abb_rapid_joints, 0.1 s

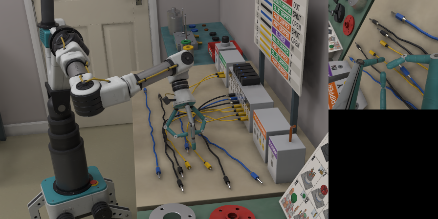R joints 126 103 -113 112 -130 107 102, 340 -673 44, -9 -58 -81, 12 80 -59, 8, tips 0 0 200, 14 8 146, -14 8 146. Torso joints 251. Base. Camera -250 -1905 877, 33 83 -45, 91 -40 -6
MoveAbsJ [125.8,102.6,-112.8,112.2,-129.8,106.7,101.6], vmax, fine, tool0;
g_MoveTo 8.3;
Set_thumb [0.0,-0.1,200.1];
Set_index [13.6,8.1,146.2];
Set_middle [-13.7,7.8,146.0];
Set_torso [250.7];
Set_base [0.0,0.0,0.0];

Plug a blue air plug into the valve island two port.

MoveAbsJ [124.4,102.4,-114.4,111.6,-130.1,104.1,103.2], vmax, fine, tool0;
g_MoveTo 8.5;
Set_thumb [0.0,-0.2,200.0];
Set_index [13.4,8.4,146.8];
Set_middle [-13.3,8.3,146.2];
Set_base [0.0,0.1,0.0];
